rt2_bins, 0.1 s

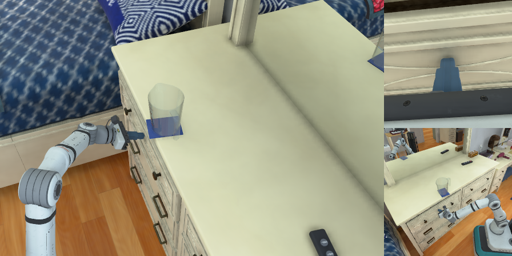R 714 -18 117, 63 -65 -42, -71 -70 0, 0. Camera -161 -495 1310, 63 19 -75, 36 -93 6

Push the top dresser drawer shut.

0 128 128 128 128 128 128 255
